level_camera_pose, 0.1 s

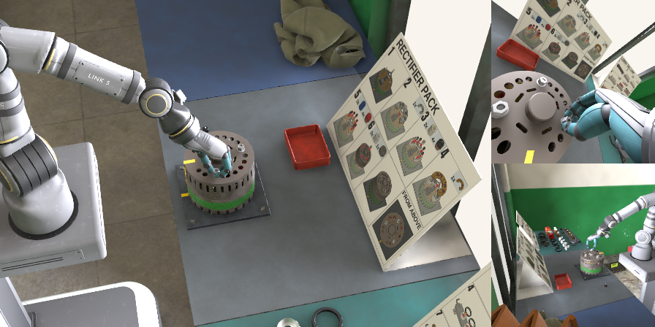R -86 1146 955, 0 100 -1, 94 0 -33, 5, tips 13 31 104, 20 50 105, 5 47 104. Base. Camera 1279, -2 76 65, 100 2 0
R478786489500600499594500467005t500500500i500500500m500500500 B500500500

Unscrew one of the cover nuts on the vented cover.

R479786489500600500600500496000t502517493i498491497m500495497
